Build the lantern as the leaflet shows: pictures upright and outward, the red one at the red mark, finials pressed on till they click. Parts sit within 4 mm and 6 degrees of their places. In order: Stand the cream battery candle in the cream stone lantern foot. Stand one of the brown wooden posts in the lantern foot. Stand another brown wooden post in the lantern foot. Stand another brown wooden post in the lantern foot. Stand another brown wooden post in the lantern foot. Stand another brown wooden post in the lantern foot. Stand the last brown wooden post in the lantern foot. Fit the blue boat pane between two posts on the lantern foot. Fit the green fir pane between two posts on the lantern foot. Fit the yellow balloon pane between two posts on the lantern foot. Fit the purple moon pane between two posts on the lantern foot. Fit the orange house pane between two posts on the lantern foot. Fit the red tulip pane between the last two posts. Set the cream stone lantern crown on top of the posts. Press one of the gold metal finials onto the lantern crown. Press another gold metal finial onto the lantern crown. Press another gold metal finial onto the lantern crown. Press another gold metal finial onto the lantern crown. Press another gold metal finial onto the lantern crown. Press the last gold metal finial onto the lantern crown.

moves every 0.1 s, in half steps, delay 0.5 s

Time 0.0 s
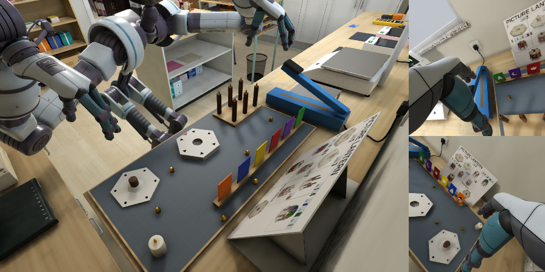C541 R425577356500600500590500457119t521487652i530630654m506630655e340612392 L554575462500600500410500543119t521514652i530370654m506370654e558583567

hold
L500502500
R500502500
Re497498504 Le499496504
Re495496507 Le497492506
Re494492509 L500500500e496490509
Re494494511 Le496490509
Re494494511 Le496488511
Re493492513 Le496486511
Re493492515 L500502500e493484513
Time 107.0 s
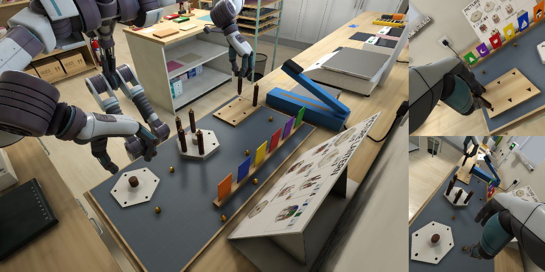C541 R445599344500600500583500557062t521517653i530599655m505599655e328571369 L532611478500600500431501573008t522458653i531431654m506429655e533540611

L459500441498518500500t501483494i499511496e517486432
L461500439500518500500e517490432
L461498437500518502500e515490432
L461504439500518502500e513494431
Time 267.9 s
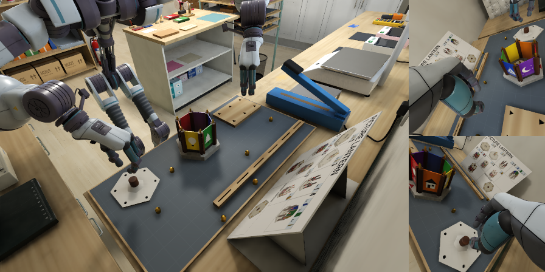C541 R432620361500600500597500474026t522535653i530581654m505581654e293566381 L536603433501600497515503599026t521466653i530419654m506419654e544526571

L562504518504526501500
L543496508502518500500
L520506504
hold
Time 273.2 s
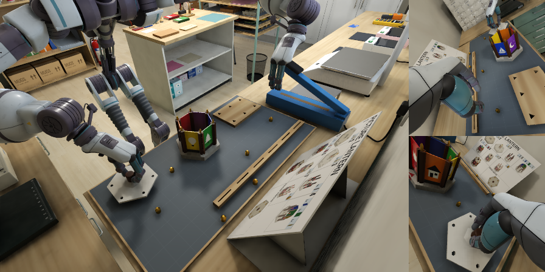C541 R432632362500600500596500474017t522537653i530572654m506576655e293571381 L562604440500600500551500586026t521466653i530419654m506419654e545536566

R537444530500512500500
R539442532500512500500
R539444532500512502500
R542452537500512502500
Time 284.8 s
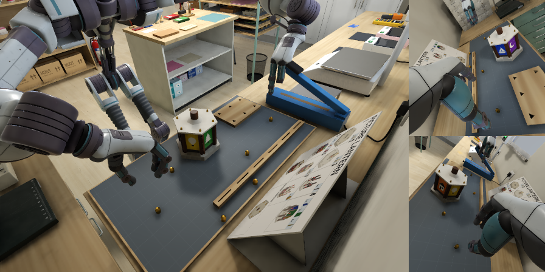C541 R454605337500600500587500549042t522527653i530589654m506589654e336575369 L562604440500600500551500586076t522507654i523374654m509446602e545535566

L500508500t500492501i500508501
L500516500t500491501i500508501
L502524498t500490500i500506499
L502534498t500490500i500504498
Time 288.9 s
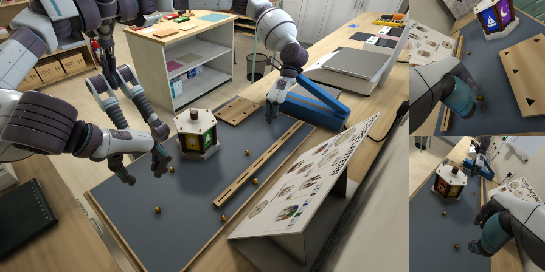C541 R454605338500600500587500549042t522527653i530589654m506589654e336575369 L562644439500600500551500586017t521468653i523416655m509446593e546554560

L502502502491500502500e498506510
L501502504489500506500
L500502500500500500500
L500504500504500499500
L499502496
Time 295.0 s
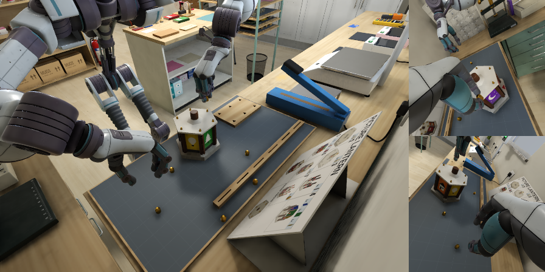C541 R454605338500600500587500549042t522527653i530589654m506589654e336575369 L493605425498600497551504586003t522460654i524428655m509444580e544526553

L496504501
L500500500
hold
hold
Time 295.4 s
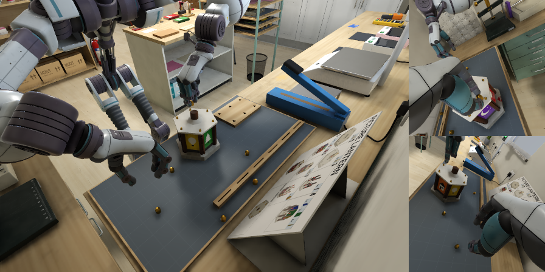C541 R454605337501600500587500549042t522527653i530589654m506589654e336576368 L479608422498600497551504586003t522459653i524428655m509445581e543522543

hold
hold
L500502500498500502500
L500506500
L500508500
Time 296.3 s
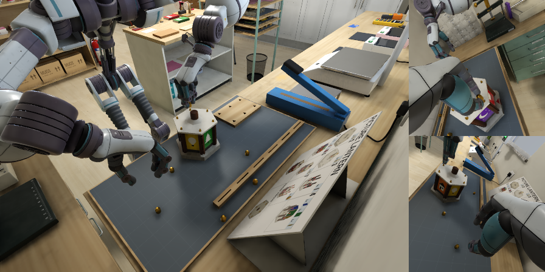C541 R454605338500600500587500549042t522527653i530589654m506589654e336576368 L479608422498600496551505586003t522459653i524428655m509445581e543523543

L500504500
L500506500
L500506500
L500504500
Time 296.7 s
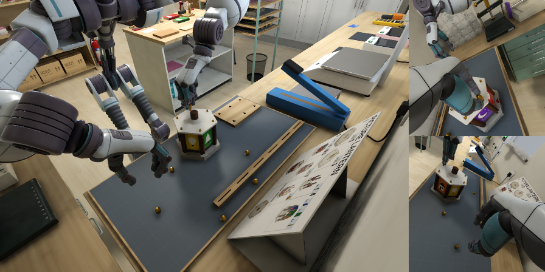C541 R454605338500600500587500549042t522527653i530589654m506589654e336576368 L479610422497600495551505586003t522459653i524428655m509445581e543524543

L498504500
L498504500
L498506502
L500504500
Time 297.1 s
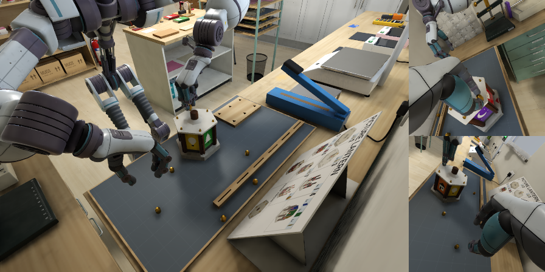C541 R454605338500600500587500549042t522527653i530589654m506589654e336576368 L479611422497600495551505586003t522459653i524428655m509445581e543524543

L500504500t501495499i501507498
L500504500
L500506500
hold
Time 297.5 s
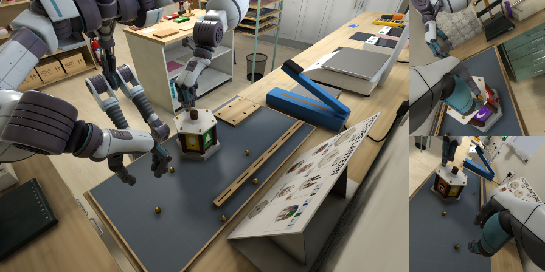C541 R454605338500600500587500549042t522527653i530589654m506589654e336576368 L478612422497600495551505586003t522459653i524428655m509445581e543525543

Lt501493499
L500500500t501492498i501509497m500499499
Lm500499498
hold
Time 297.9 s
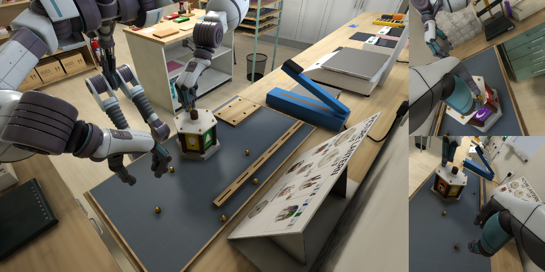C541 R454605338500600500587500549042t522527653i530589654m506589654e336576368 L478613422497600495551505586003t522460653i524428655m509445581e543525543

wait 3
Lt501495499i501505499
L500498500m500500501
Li501505498
L502498500m500501502
L500496500
L500496500
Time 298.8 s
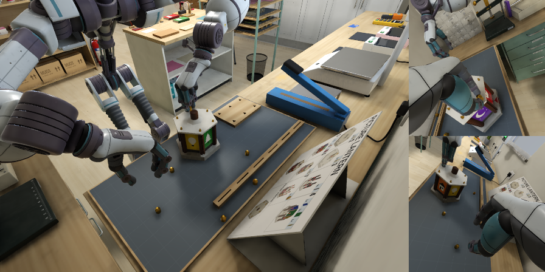C541 R454605338500600500587500549042t522527653i530589654m506589654e336576368 L478613422497600495551505586003t522460653i524428655m509444579e543525543

hold
hold
hold
hold
L500500500
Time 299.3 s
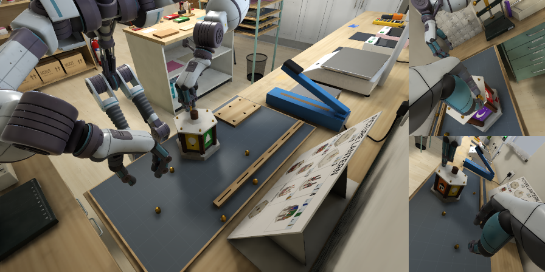C541 R454605338500600500587500549042t522527653i530589654m506589654e336576368 L478612422497600495551505586003t522460654i524428655m509445581e543525543

L500502500
hold
L500504500
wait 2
Lt500495499
Lt500498500i500502500
Lt500501500i500499500
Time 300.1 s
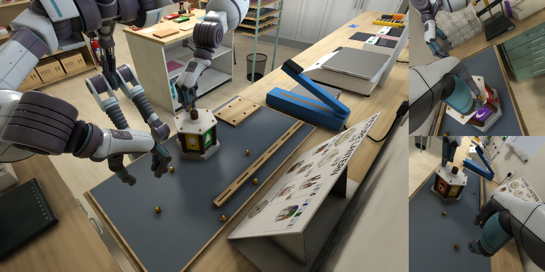C541 R454605338500600500587500549042t522527653i530589654m506589654e336576368 L478613422497600495551505586003t522460654i524428655m509445581e543525543

hold
Lt500501500
Lt500501500i500499500
Lt501503500i500497500
Lt501506500i499493500m500500502
Lt500506500i498491500m500502505
Lt500503500m500503505
Lm500502505
Lm500500503
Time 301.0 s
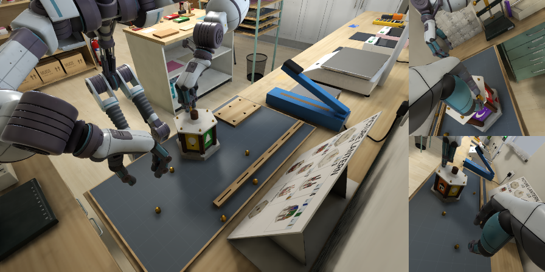C541 R454605338500600500587500549042t522527653i530589654m506589654e336576368 L478613422497600495551505586006t521462654i524426655m509445581e543526543

Lm500500503
Lm500499503
hold
hold
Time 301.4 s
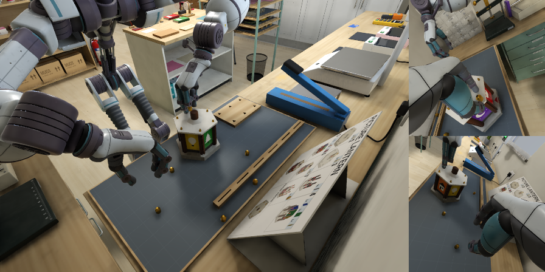C541 R454605338500600500587500549042t522527653i530589654m506589654e336576368 L478613422497600495551505586015t522468654i523417655m509448587e543526543

L500488500m499499502
L502472500
L504448499
L509438496m500499501e496472511
L525448485
L542468472
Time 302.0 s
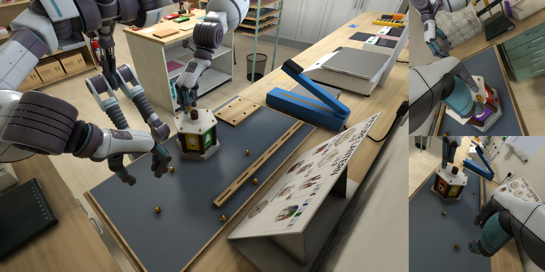C541 R454605338500600500587500549042t522527653i530589654m506589654e336576368 L478613422497600495551505586015t522468654i523417655m509447591e543525543

L558488462
L568496456e501516484
L570500457
L570500457
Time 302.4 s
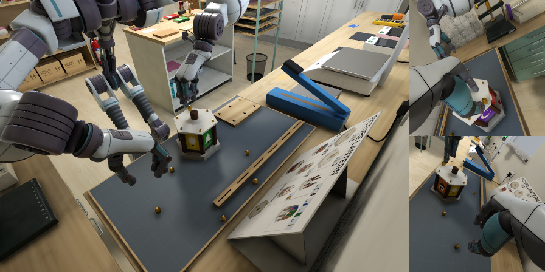C541 R454605338500600500587500549042t522527653i530589654m506589654e336576368 L480603421498600495551505586016t522468654i523417655m508446593e543521545

L567502458e500524478
L569506459500502498500e499524471
L570510457500504498500e498526467
L573516459502506498500e497530463
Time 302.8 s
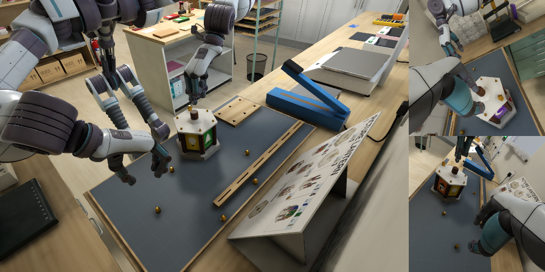C541 R454606338500600500587500549042t522527653i530589654m506589654e336576368 L492600414497600496551505586016t522468654i523417655m508446593e543525542

L574512457500506498500e495524462
L571516461500506498500e494526458
L569516460500506498500e494528460
L565510460500506498500e490522455
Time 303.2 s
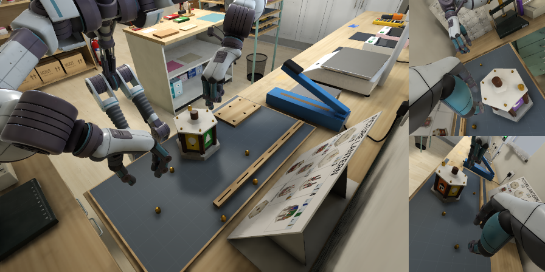C541 R454605338501600500587500549042t522527653i530589654m506589654e336576368 L503600406497600496551505586016t522468654i523417655m508446593e543529539

L551510469
L535504478500502498500
L516506491
hold
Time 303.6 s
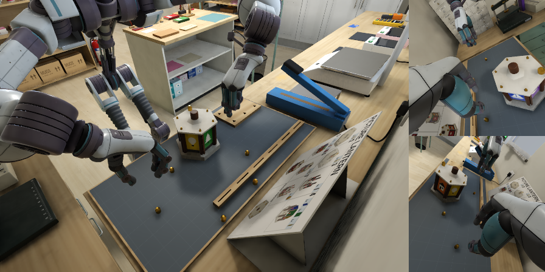C541 R454606338500600500587500549042t522527653i530589654m506589654e336575369 L518603398497600497555504583016t522468654i523417655m508446593e543535531

hold
hold
hold
Rt500499500i500502501m500499500
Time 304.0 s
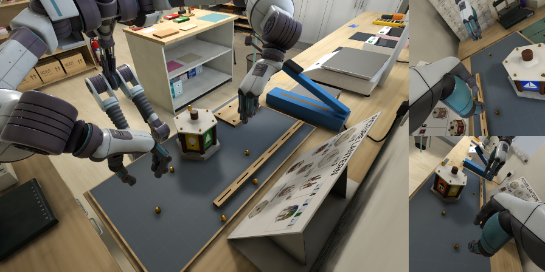C541 R454606337500600500587500549042t522527653i530589654m506589654e336575369 L529605391498600498558503582016t522468654i523417655m508446593e541539523

Rt500491502i498512503m500490496
Rt499476502i495526502m501474475
Rt500470500i493529499m502467451
Rt501471497i494526495m502478452
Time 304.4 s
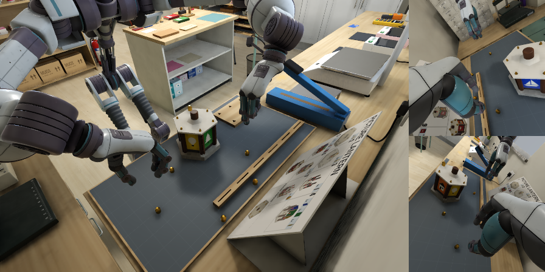C541 R454605338500600500587500549042t522527653i530589654m506589654e336575369 L529605391498600498558503582016t522468654i523417655m508446593e541539523

Rt500482497
Rt500491498m501500487
hold
Rm500501496
Rt500501500i500495501
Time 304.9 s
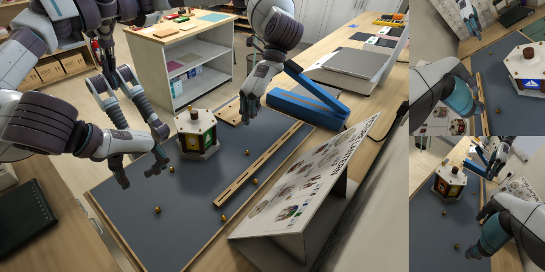C541 R454605338500600500587500549063t521505655i525615657m507561626e336575369 L529605391498600498558503582016t522468654i523417655m508446593e541539523

R500502500t500504501i500489502
R500508500t500507501i500487502
R500516498t500509501i500488501
R500524498t499510500i499489500
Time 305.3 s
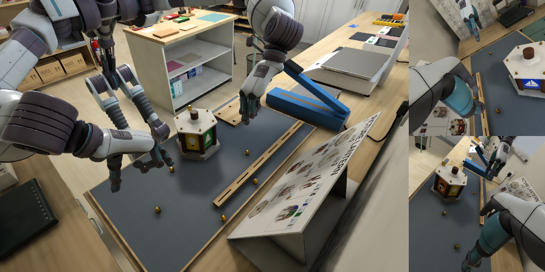C541 R454605338500600500587500549085t522487652i522629653m509554594e336575369 L529605391498600498558503582016t522468654i523417655m508446593e541539523

R500534500t499510500i499489500
R500542500t500511500i500489500
R500548500500500498500t500511500i500489500
R500546500t500511500i500490500
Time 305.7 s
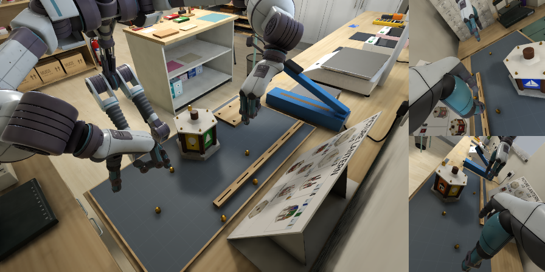C541 R454606338500600500587500549073t522492653i522617655m508555593e336576369 L529605391498600498558503582016t522468654i523417655m508446593e541539523

R500548500t500511500i500490500
R500548498t500511500i501489500
R502550498t500510500i501489500
R502550500t500510500i501495500
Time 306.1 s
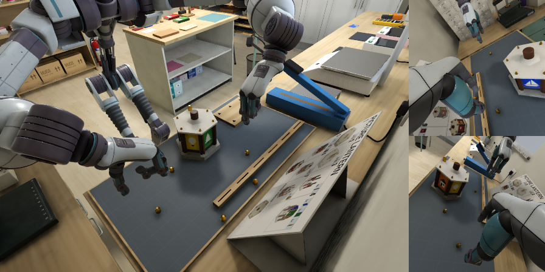C541 R454613337500600500587500550052t521506653i521602655m508555593e335579370 L529605391498600498558503582016t522468654i523417655m508446593e541539523

R500550500500500498500t500510500i500496500
R498552500t500499500i500498500e495516505
R500550500t501504499i501491498m500500499e497514504
R500546500t500501500i500499500m500500501
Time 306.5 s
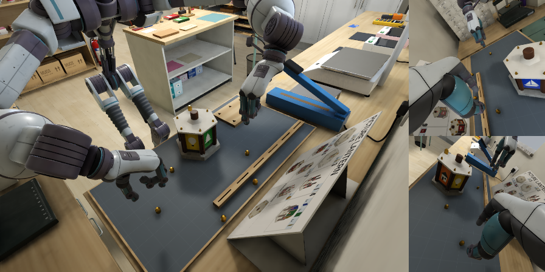C541 R454622337501600500587499549034t521518653i522591655m508555593e335582371 L529605391498600498558503582016t522468654i523417655m508446593e541539523

R502542500500500498500t500505500m500500501
R500536500t500501500
R502526500t501507499i501494499m500500498
R500516500500500500500t500502500i500501500m500500499
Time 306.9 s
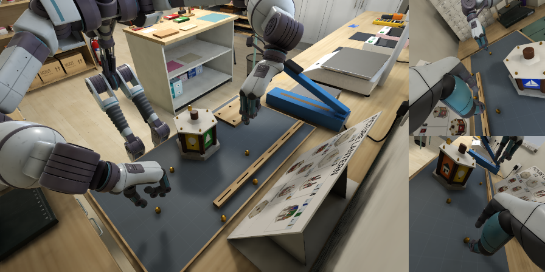C541 R454632337502600501587498549021t521528653i523584655m508555593e335586372 L529605391498600498558503582016t522468654i523417655m508446593e541539523

R500508500m500500501
Rm500500501
hold
hold
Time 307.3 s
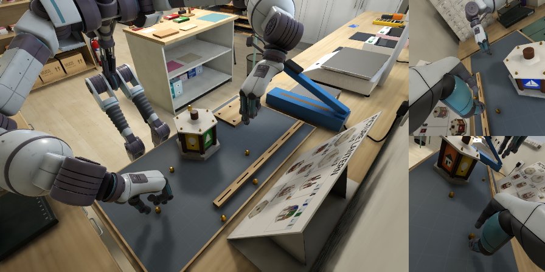C541 R454641337503600501587497549018t521531653i523583655m509554593e335589373 L529605391498600498558503582016t522468654i523417655m508446593e541539523

R500502500
R498504498
R498508498
R498510498
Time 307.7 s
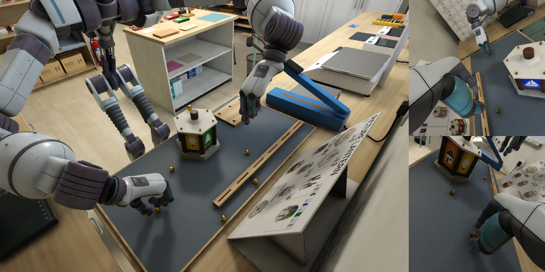C541 R455643337503600501587497549016t522533653i523583655m509554593e335590374 L529605391498600498558503582016t522468654i523417655m508446593e541539523

R500510500
R500506500
R500504500
R500500500
hold
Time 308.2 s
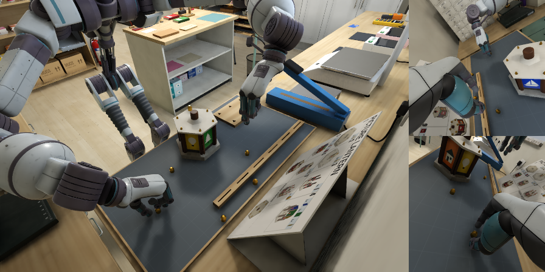C541 R454644337503600501587497549016t522533653i523583655m509555593e335591374 L529605391498600498558503582016t522468654i523417655m508446593e541539523

hold
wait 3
Rt500502500i500499500
Rt500505500i501495500
hold
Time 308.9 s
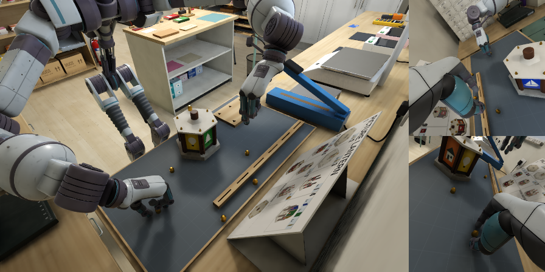C541 R454645337503600501587497549016t522533653i523583655m509555593e335591374 L529605391498600498558503582016t522468654i523417655m508446593e541539523

Rt499505500i500495500
Rt500504500i500495500
Rt500504500i500495500
Rt500504500i501495500
Rt500504500i501495500
Rt500502499i500497499
Rt501506498i501493498m500500497
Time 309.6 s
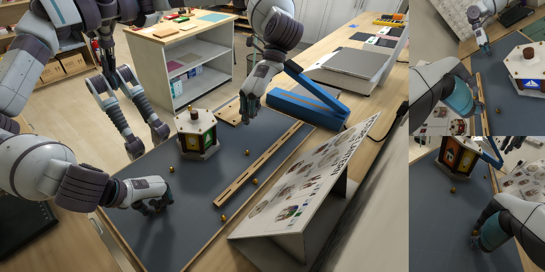C541 R454645337503600501587497549007t521539653i523577655m509554593e335591374 L529605391498600498558503582016t522468654i523417655m508446593e541539523

Rt501511496i502489496m500499496
Rm500500496
Rt501511497i502489496m500500496
Rm500500496
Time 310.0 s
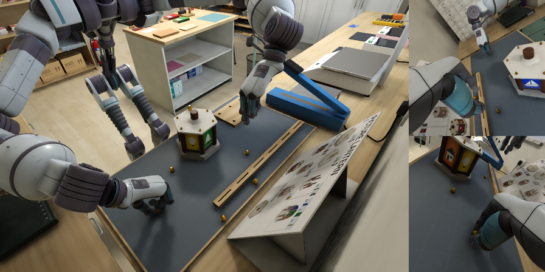C541 R454645337503600501587497549003t522541654i524574656m509554593e335591374 L529605391498600498558503582016t522468654i523417655m508446593e541539523

Rm500500496
Rm500500496
hold
Rm500500496
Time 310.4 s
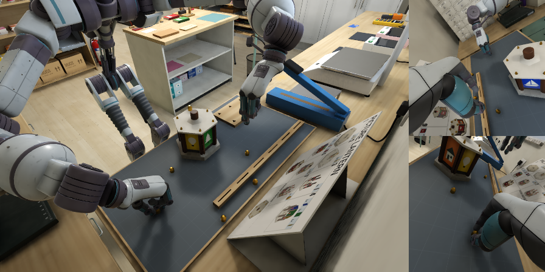C541 R454645337503600501587497549001t522542653i525572655m509554588e335591374 L529605391498600498558503582016t522468654i523417655m508446593e541539523

hold
hold
R498488500m500501498
R498474500
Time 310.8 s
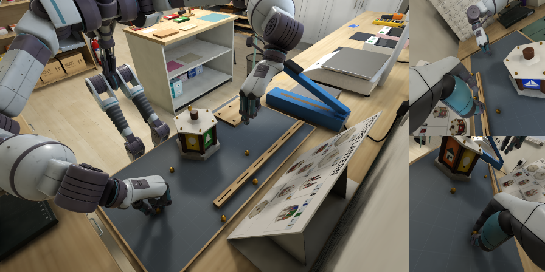C541 R454645337503600501587497549001t522542653i525572655m509554583e335591374 L529605391498600498558503582016t522468654i523417655m508446593e541539523

R502450502
R504438509
R507434526
R509444547
